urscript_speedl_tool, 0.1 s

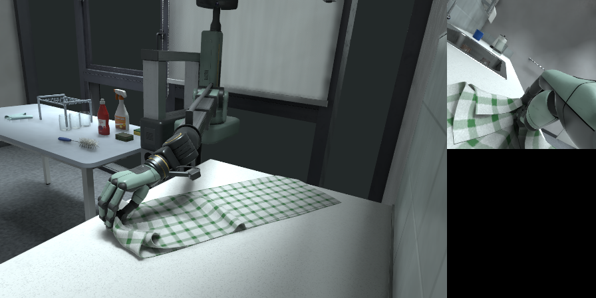R -207 355 556, -33 85 -41, -53 -53 -67, 0, tips 16 51 120, 20 60 127, 4 55 125, -12 50 122. Camera 1292, 2 30 95, 100 -7 0

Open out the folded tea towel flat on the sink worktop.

speedl(in_tool([0.000, 0.000, 0.000, 0.00, 0.00, 0.00]), a=5)
rq_move(239)
set_thumb([-0.016, -0.170, 0.040])
set_index([0.010, 0.113, 0.020])
set_middle([-0.001, 0.080, 0.009])
set_ring([0.010, 0.064, 0.010])
